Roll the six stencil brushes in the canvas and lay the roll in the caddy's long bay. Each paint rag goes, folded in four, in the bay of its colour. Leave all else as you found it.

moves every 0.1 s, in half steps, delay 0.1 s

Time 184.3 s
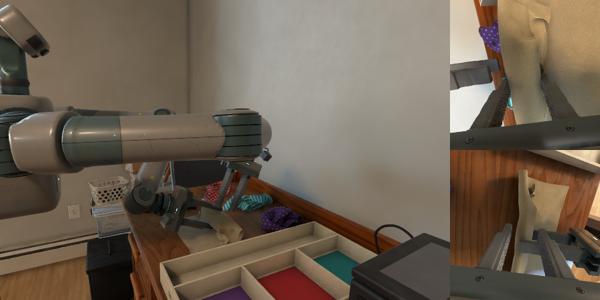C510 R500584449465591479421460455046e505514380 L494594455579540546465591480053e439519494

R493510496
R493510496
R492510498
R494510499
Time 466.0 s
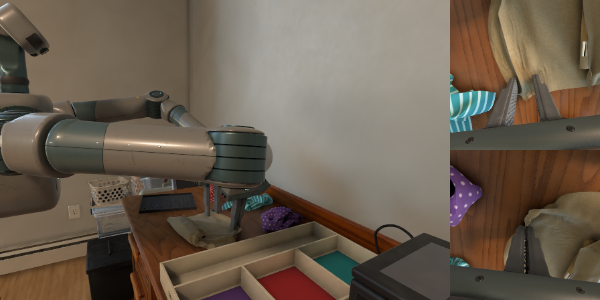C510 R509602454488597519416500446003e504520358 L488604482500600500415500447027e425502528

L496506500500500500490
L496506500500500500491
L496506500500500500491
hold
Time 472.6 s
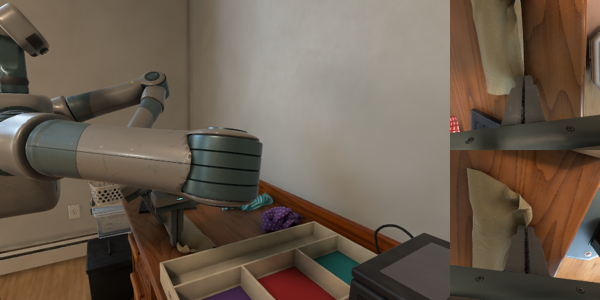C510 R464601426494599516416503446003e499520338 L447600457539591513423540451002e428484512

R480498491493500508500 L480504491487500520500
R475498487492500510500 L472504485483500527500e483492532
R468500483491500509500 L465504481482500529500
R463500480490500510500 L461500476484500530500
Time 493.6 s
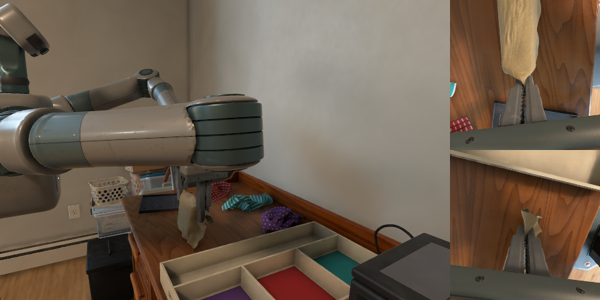C510 R485583427498600502416500446004e500508342 L462584467501600498415500447004e416480531

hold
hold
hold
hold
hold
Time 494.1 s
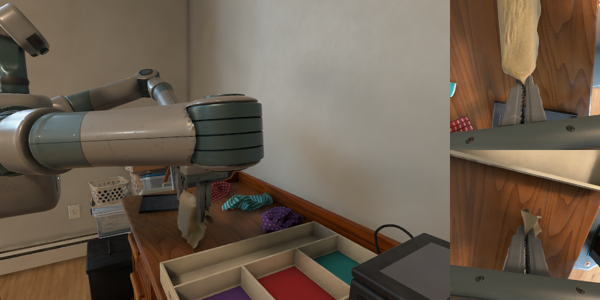C510 R485583427498600502416500446004e500508342 L462584467501600498415500447004e416480531

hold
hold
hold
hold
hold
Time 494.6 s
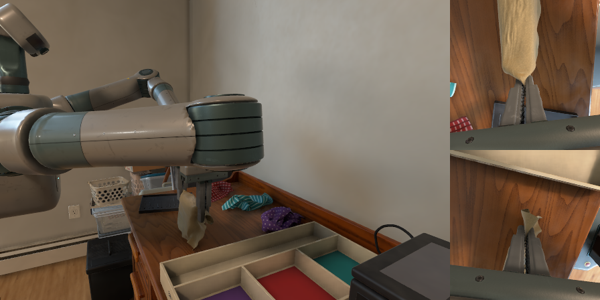C510 R485583427498600502416500446004e500508342 L462584467501600498415500447004e416480531

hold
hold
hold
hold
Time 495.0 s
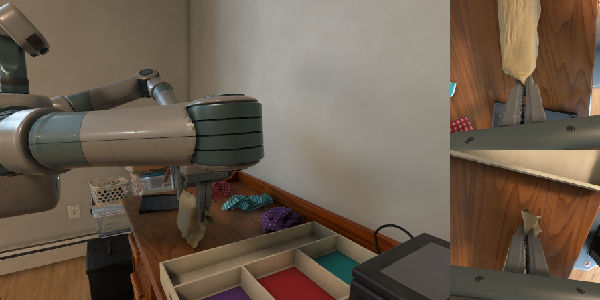C510 R485583427498600502416500446004e500508342 L462584467501600498415500447004e416480531

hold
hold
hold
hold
R503498504500496500500 L494496499501494498500
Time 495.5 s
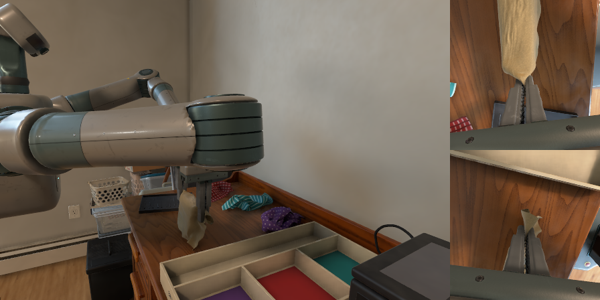C510 R485583427498600502416500446004e500508342 L462584467501600498415500447004e416480531

R507498508501490498500 L492494498501488498500
R514494512501482498500 L488492493500480500500
R521492516500476500500e504496514 L486492492500476500500
R525490521500470500500e505492521 L483490489500470500500
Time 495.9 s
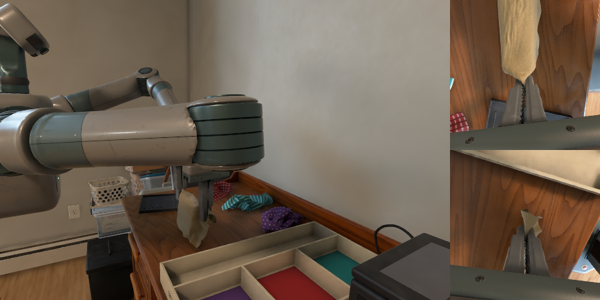C510 R487583428498600503420500440004e500508343 L461583467501600499420500440004e416478530

R528490524500466500500 L484490487498466499500
R527488526501464498500 L483488486498464499500
R524486527501462498500 L484490484500464500500e501478482
R523488529501462498500 L486488483500464500500e501476478
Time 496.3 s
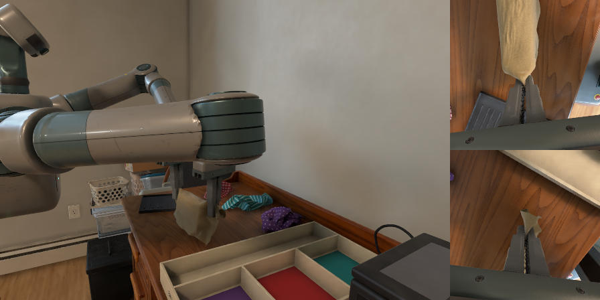C510 R492581433497600502435500424004e501507346 L459581464502600499435501424004e415475528

R521488528500464500500 L488488480500462500500
R521492528500464500500 L490492481498462499500
R520494529500464500500 L493494480498464499500
R518496533500464500500 L493498480498464499500
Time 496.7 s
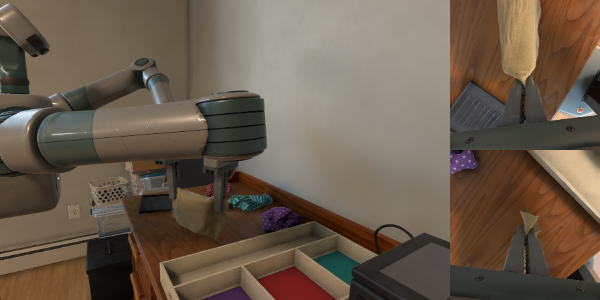C510 R497580438497600502454500411004e502507351 L457580461502600499455501411004e415470524

R517496535501464498500 L493498480500464500500
R516496534501464498500 L494498478500464500500e508486468
R514498533501464498500 L497498476500464500500e508486468
R509498533500464500500 L500498475498464499500e508488468
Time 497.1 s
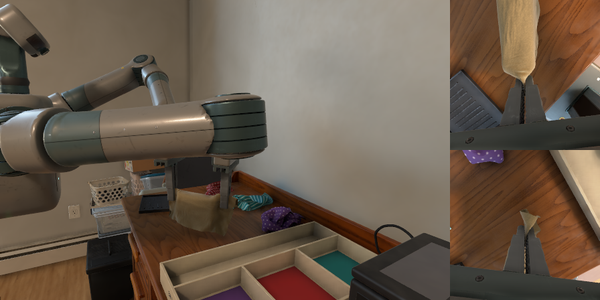C510 R501579445497600501479500402004e503507359 L456580456502600500479500402004e417467517

R509500533498464499500 L502498476498462499500
R509498534499462497500 L501496478498462499500
R507496533501462498500 L501498478500464500500
R506496535501464498500e502498538 L504498477500464500500
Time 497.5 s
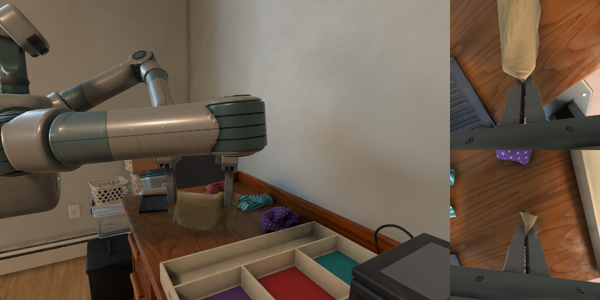C510 R503580450497600500500500400004e504508364 L457580452502600500500500400004e417465513

R506496535500464500500e501496539 L508500477500464500500
R503498536500464500500 L511498476498464499500
R500498534500464500500 L510498478498464499500
R498500533500464500500 L513496477498464499500
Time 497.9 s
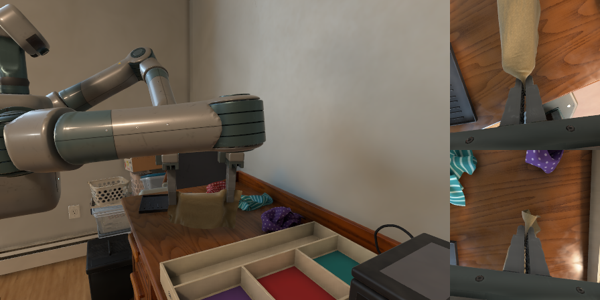C510 R504579456497600499523500403004e504507371 L458580448502600500523500403004e419463507

R498498533501464498500 L514496478500464500500e509494464
R495498529501466498500 L513498480500466500500
R495498525501470498500 L514498483501470498500
R495498518500478500500 L509498487499478497500
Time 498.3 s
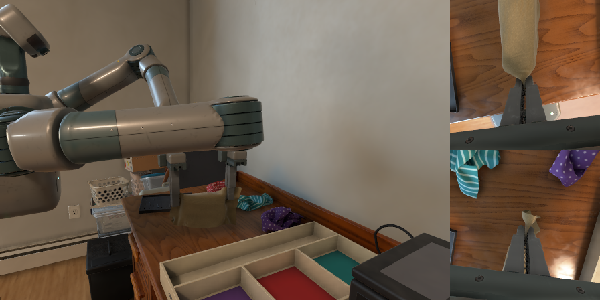C510 R504580462498600499544500410004e504508377 L461580444502600501544500410004e420462500

R495498513500484500500 L508498490499484497500
L503498495500490500500
R495498504500496500500
hold
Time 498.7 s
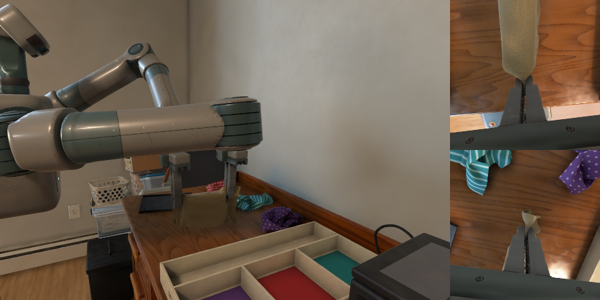C510 R504580464498600499552500414004e504508380 L463579442502600501553500415004e421461497

hold
hold
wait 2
B500496500
B500486500
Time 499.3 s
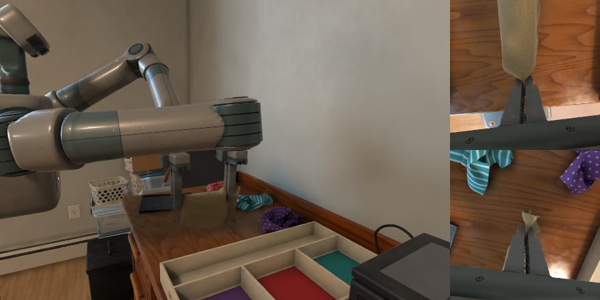C510 R504580464498600499552500415004e504508380 L463579442502600501553500415004e421462497

R499498497 B500471500
B500458500
B500449499
L500500496 B500445499
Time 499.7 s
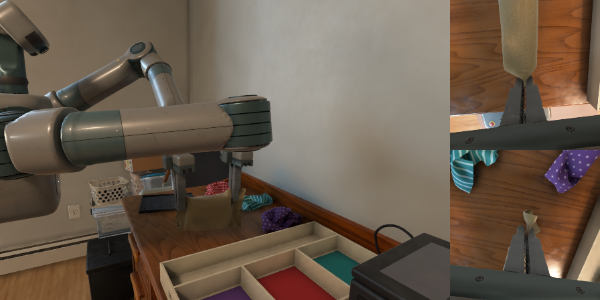C510 R511580453498600498552500415004e513508365 L470579431502600501553499415004e430462482

B500446500
B500451500
B500461499
B500474499
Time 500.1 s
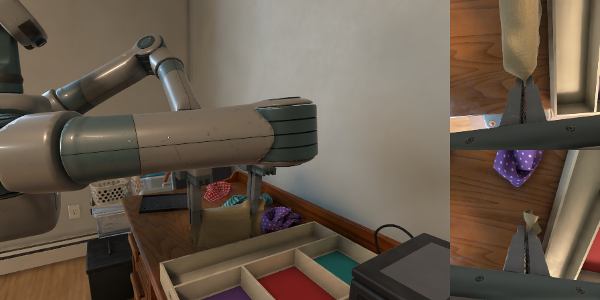C510 R523580434497600499552500414003e523508351 L482580412502600501552500415004e440461467

B500488500
hold
hold
hold
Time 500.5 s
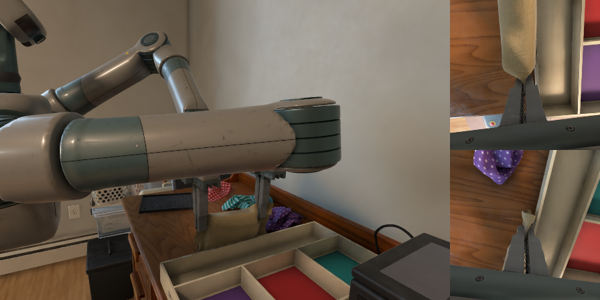C510 R526580429497600499552500414004e526508345 L485579407502600501552500415004e443461462

hold
hold
hold
hold
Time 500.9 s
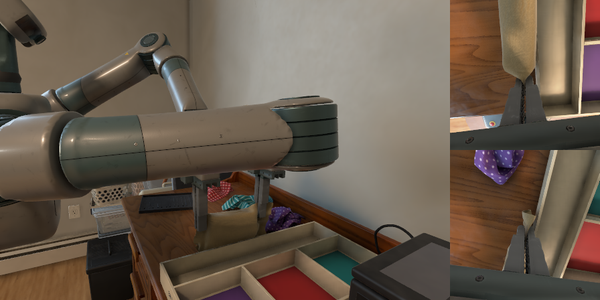C510 R526580428497600499552500414003e526508345 L485580407502600501552500415004e444462461

hold
hold
hold
R501502498 L501504498
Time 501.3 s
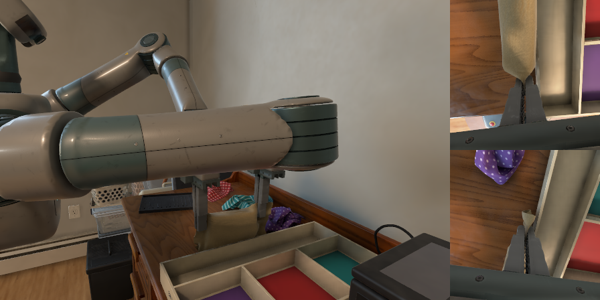C510 R526580429497600499552500414004e526508345 L485580407502600501552500415004e443461462

R502508496 L504508497
R507516492 L508516493
R508520489500498500500 L512520486e522536501
R511522483 L515522481500498500500e527548505
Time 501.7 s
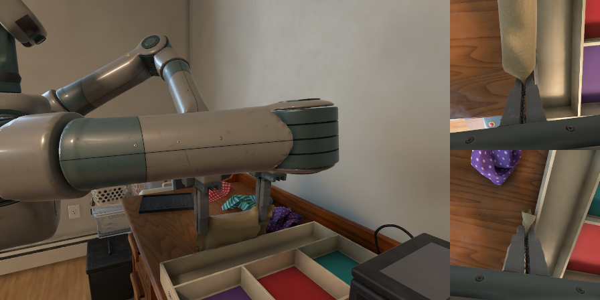C510 R527582427497600498552500415004e527510344 L487582406502600501552500415004e446465461

R513522480500498500500 L517522477
R516520475 L517518473
R515516472 L516514470e523538487
R515514467 L517512468e525548496
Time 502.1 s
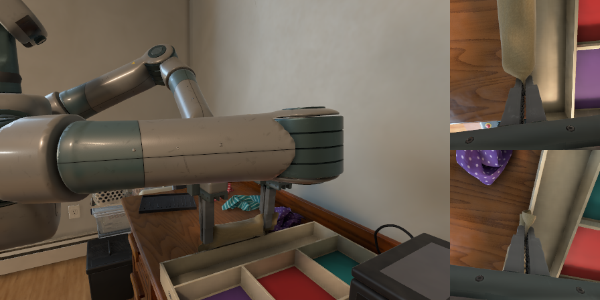C510 R531586423497600499553500415003e527512339 L490586401501600501553500415004e450472459

R516514470 L517514468
R516516470 L518518471e524550490
R515518472 L517520473e523554495
R510524478 L511526479
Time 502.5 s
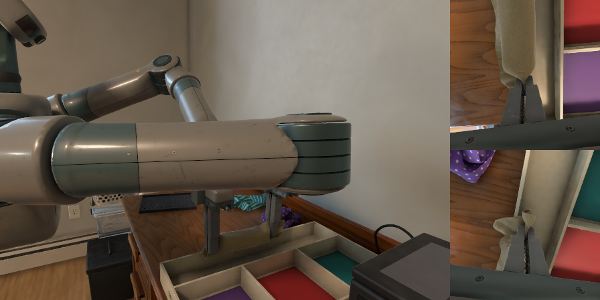C510 R534590417497600499553500415004e527514334 L494589395501600501553500415004e454480458

R506528485 L508530486e520554502
R503532490 L505532491e516550504
R502528492 L506528494e514546503
R501522494 L502522496
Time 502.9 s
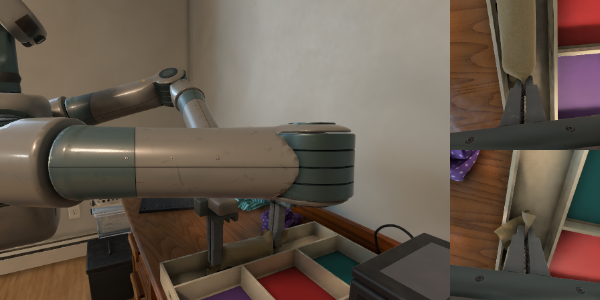C510 R535595415497600498553500415004e527516333 L495595393501600501553500415004e457487458

R500514496 L499516497
R498508499 L496508498
hold
hold
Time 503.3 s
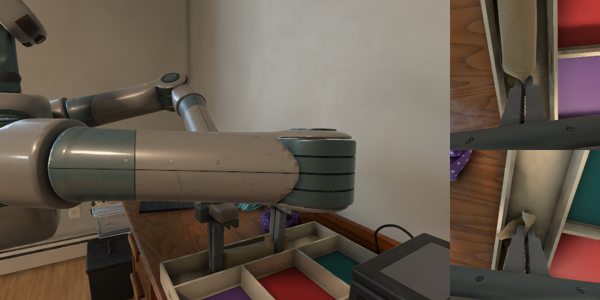C510 R536598415497600499553500415003e527518332 L496598392502600501553500415004e458491457

hold
hold
hold
hold
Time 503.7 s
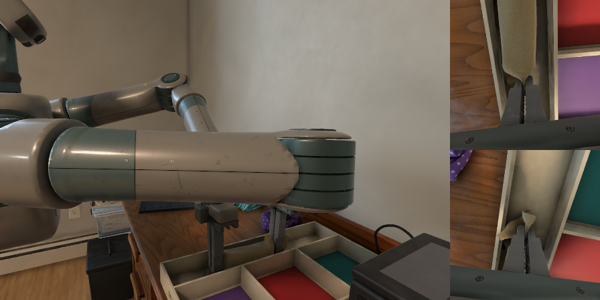C510 R536598415497600498553500415003e527518332 L495598392502600501553500415004e458491457

hold
R498498499
R499500497 L498500499
R500502496 L499502497
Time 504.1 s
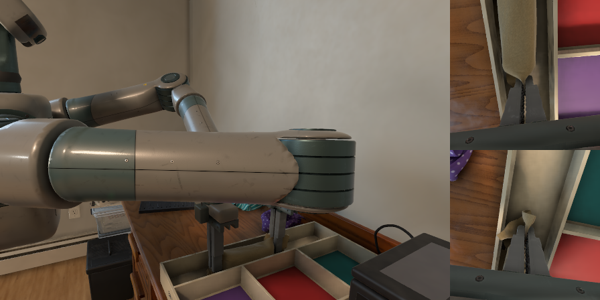C510 R536598414497600498553500415003e527518332 L495598392502600501553500415004e458491457

R500506496 L501506498
R500508496 L501510498e506528506
R499508497 L500512500e507536513
R498508499 L500512500e507538513
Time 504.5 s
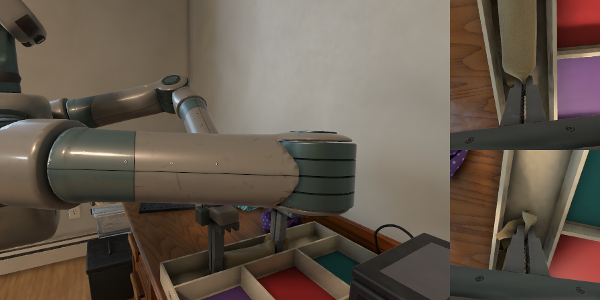C510 R536600414497600499553500415003e527519331 L496600392501600501553500415004e459494458

R497508501 L497510501500500500500
R497508501 L498508499
hold
L497502501
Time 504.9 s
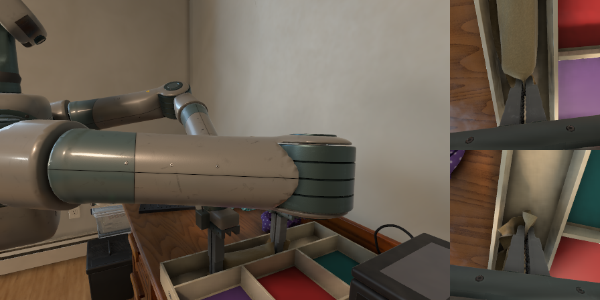C510 R536601414497600498553500415003e527520332 L496601392501600501553500415004e459497459

hold
hold
hold
hold
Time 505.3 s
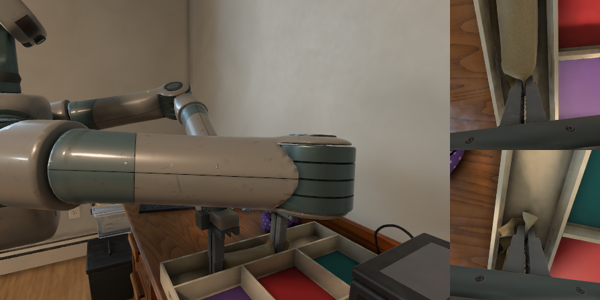C510 R536601414497600498553500415003e527520332 L496601392501600501553500415004e459497459

hold
hold
hold
hold
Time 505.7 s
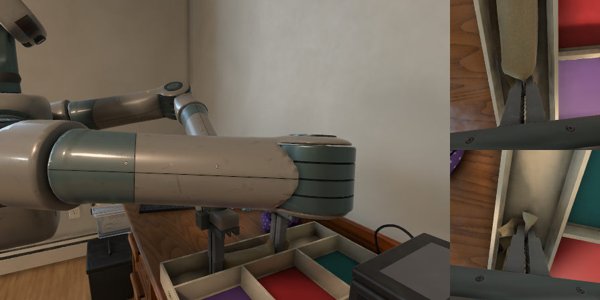C510 R536601414497600498553500415003e527520332 L496601392501600501553500415004e459497459

hold
hold
hold
hold
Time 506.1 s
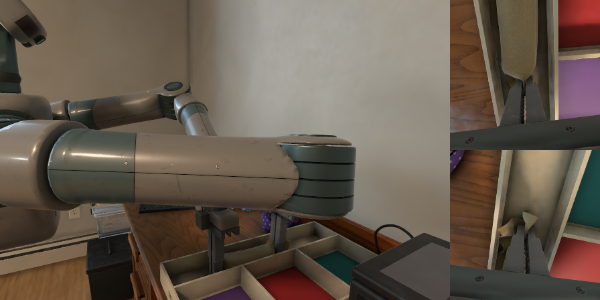C510 R536601414497600498553500415003e527520332 L496601392501600501553500415004e459497459

hold
hold
hold
hold
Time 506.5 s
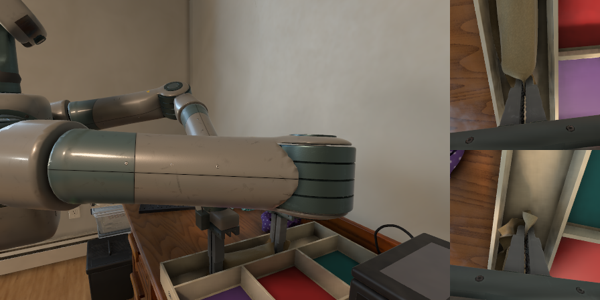C510 R536601414497600498553500415003e527520332 L496601392501600501553500415004e459497459

hold
hold
R498498499498500499529 L497496501500500500528
R498496499 L500496500
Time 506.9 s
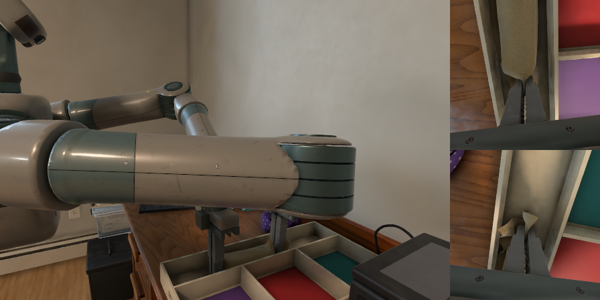C510 R536601414497600498553500415021e527520332 L496601392501600501553500415024e459497459

R498492499 L500494500
R498490499 L498492499
hold
hold
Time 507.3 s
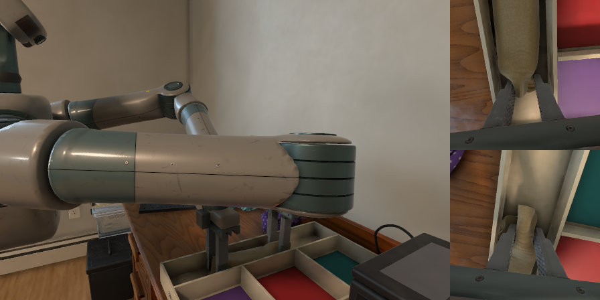C510 R537600413498600498553499415032e527520332 L496600392501600501553500415032e459497459

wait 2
R499480502 L497480501
R499460502 L496460500
R500438504 L494438499
R499424506 L489426499
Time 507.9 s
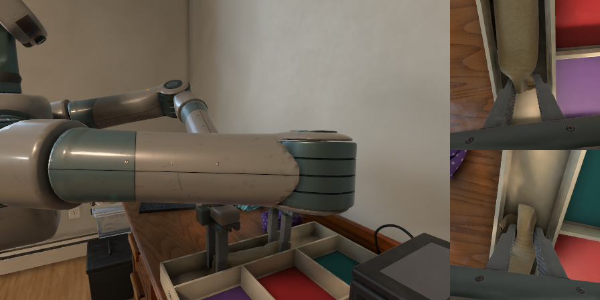C510 R537596414498600498553499415032e527517331 L496596392501600501553500415032e458493460

R499414511e498456508 L486418501e484450509
R500412513e498454517 L484418505
R500426516e498464517 L485430507
R500446513e498476512 L487446507
